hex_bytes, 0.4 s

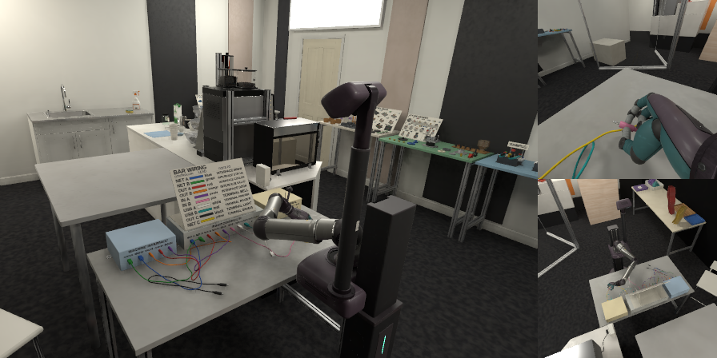R 237 851 1669, 34 77 55, 85 0 -52, 0, tips 18 35 106, 19 55 108, 6 45 63, -10 43 56, -22 42 50. Base. Camera 901, 1 34 94, 100 -4 0

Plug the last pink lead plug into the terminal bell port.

85A535816BA878F385FFF800800800800800800800800800800800800800800800800800800
